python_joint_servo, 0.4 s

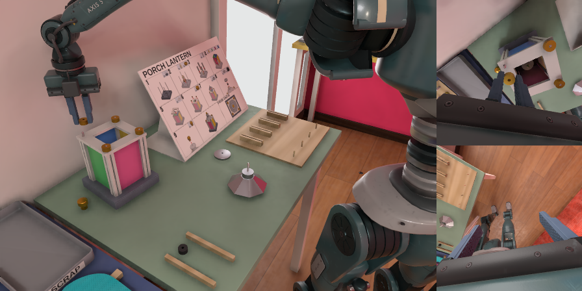R joints 92 52 -62 119 -73 115 -109, 357 -215 428, 0 0 -100, 0 -100 0, 110. L joints -65 135 -50 57 -144 -59 105, 308 716 212, -1 0 -100, 5 -100 0, 21. Torso joints 498. Base. Camera -458 493 614, 82 -12 -55, -15 -99 0
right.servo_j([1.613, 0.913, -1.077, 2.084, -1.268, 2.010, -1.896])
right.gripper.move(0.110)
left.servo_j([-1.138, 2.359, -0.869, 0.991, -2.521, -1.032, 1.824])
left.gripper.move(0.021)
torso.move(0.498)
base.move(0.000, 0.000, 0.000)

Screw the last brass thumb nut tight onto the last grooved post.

left.servo_j([-1.156, 2.263, -0.722, 0.866, -2.691, -1.038, 1.941])
left.gripper.move(0.012)
